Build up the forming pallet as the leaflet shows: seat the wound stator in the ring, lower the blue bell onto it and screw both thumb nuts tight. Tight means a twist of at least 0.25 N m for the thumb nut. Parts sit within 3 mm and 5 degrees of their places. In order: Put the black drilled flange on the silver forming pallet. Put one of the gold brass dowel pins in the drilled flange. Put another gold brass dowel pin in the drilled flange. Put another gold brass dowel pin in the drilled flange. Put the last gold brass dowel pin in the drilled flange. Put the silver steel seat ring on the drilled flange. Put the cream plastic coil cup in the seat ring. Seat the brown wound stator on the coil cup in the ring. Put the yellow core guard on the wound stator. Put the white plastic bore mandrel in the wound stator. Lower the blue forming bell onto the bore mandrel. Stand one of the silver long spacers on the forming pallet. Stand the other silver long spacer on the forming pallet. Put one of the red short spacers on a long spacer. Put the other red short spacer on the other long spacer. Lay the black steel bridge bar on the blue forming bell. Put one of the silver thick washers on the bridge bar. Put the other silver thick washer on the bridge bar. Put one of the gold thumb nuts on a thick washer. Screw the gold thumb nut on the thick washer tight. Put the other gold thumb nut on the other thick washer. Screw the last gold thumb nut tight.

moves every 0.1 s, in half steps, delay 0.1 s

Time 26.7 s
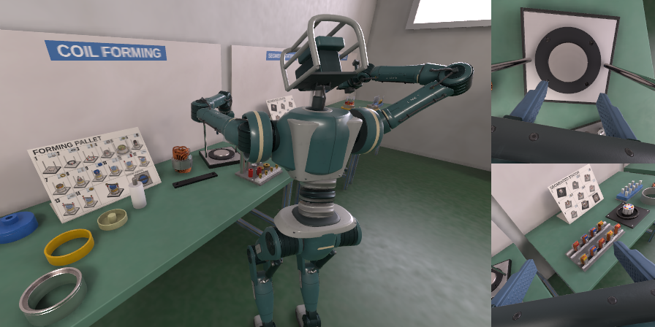C526 R617541560480547586597500523110e673516453 L469606575495599513596501528070e451557497

L586456416511490504500
L592480409511490504500
L593494408511490504500
L593500408511490504500
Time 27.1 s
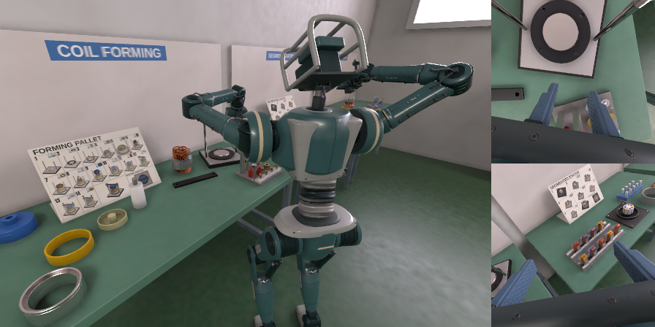C526 R617541560480547586597500523110e673516453 L487597557491597521594501535038e444551489

L593502408511490504500
L595504407511490504500e521476517
L596508408511490504500e537472532
L593522411511490504500e550478545
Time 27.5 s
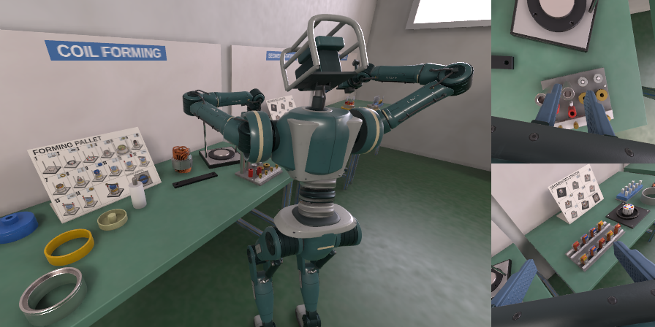C526 R617541560480547586597500523110e673516453 L506598537485594530591501542033e446547489

L588540414510490503500
L577568423508492504500
L564594438507494502500
L542604460504496502500
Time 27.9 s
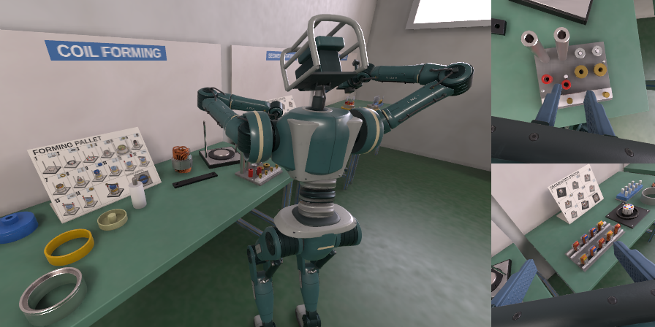C526 R617541560480547586597500523110e673516453 L523608520480591536588501548033e458545500

L524602476
L512580486e530546522
L505556494502500499500e517530512
L502528499
